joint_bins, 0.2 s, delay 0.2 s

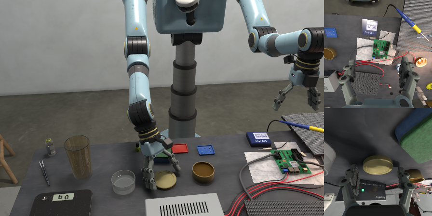R joints 48 1 33 22 -57 136, 695 -187 15, 40 29 -87, -57 82 1, 94. L joints 53 0 62 0 -115 0, 616 241 203, -1 0 -100, 0 100 0, 104. Torso joints 467. Camera 1334 -270 696, -84 9 -54, 11 99 0

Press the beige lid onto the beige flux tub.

128 128 127 127 129 130 147 128 128 128 128 128 128 255 128
